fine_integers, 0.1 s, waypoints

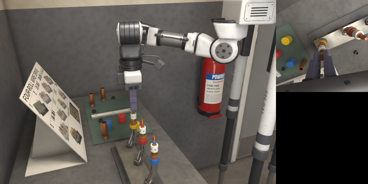R 588 238 189, 0 0 -100, -15 99 0, 8. Base. Camera 534 868 494, 5 -92 -38, -100 -5 -3
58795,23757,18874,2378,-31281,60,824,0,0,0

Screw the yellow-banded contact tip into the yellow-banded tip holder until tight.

58885,23718,18427,2359,-31282,59,516,-15,45,-1
